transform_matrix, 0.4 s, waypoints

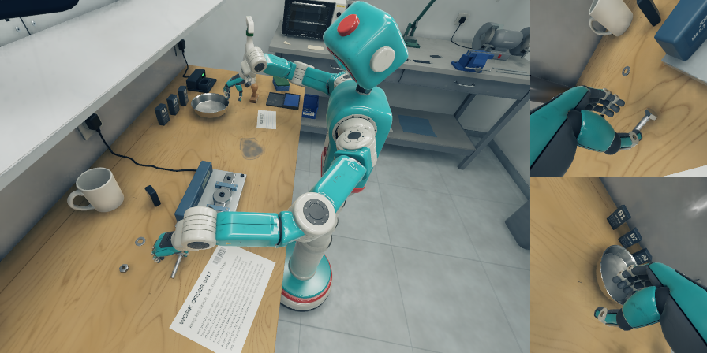R 425 -180 1080, 0 0 -100, 100 0 0, 34, tips 10 9 82, 14 53 83, 3 53 83, -8 54 80, -18 55 72. L 404 410 1033, 0 0 -100, -100 0 0, 33, tips 10 -10 82, 14 -53 83, 3 -53 82, -8 -54 80, -19 -55 72. Camera 201 623 1550, 7 -68 -73, -98 -17 6
right matrix: 0.000 1.000 -0.002 0.425 1.000 0.000 -0.002 -0.180 -0.002 -0.002 -1.000 1.080; gripper: 0.034; thumb: 0.010 0.009 0.082; index: 0.014 0.053 0.083; middle: 0.003 0.053 0.083; ring: -0.008 0.054 0.080; little: -0.018 0.055 0.072
left matrix: 0.000 -1.000 -0.002 0.404 -1.000 0.000 -0.001 0.410 0.001 0.002 -1.000 1.033; gripper: 0.033; thumb: 0.010 -0.010 0.082; index: 0.014 -0.053 0.083; middle: 0.003 -0.053 0.082; ring: -0.008 -0.054 0.080; little: -0.019 -0.055 0.072

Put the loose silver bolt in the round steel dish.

right matrix: 0.000 1.000 -0.001 0.425 1.000 0.000 -0.001 -0.180 -0.001 -0.001 -1.000 1.080; thumb: 0.010 0.008 0.082; ring: -0.008 0.053 0.080
left matrix: 0.009 -1.000 0.004 0.406 -1.000 -0.009 0.002 0.413 -0.002 -0.004 -1.000 1.014; gripper: 0.034; thumb: 0.010 -0.009 0.082; middle: 0.003 -0.054 0.083
